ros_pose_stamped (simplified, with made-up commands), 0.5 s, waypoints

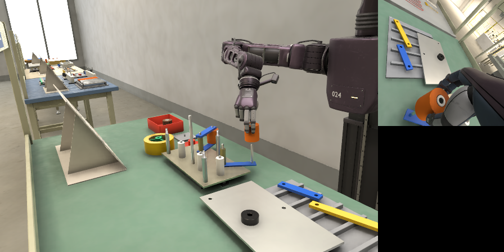R 416 -92 150, 0 0 -100, 70 71 0, 36, tips 13 14 104, 21 63 105, 4 62 105, -8 35 47, -18 35 43. Base. Camera 968 615 445, -42 -86 -30, -89 46 -7
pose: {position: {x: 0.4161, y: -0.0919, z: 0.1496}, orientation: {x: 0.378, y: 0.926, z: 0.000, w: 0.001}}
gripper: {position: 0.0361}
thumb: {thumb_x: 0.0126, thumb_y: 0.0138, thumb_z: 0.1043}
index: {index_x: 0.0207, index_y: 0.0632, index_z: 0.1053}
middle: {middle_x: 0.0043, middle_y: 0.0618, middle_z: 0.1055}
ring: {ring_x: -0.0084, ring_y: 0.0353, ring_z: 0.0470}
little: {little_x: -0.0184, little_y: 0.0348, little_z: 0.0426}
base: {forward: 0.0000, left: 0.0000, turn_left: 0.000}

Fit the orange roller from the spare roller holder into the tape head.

pose: {position: {x: 0.4149, y: -0.0923, z: 0.1385}, orientation: {x: 0.378, y: 0.925, z: 0.001, w: 0.016}}
gripper: {position: 0.0216}
thumb: {thumb_x: 0.0144, thumb_y: 0.0365, thumb_z: 0.0993}
index: {index_x: 0.0193, index_y: 0.0518, index_z: 0.1035}
middle: {middle_x: 0.0045, middle_y: 0.0505, middle_z: 0.1021}
ring: {ring_x: -0.0084, ring_y: 0.0354, ring_z: 0.0469}
little: {little_x: -0.0181, little_y: 0.0348, little_z: 0.0425}
base: {forward: 0.0001, left: 0.0000, turn_left: 0.000}
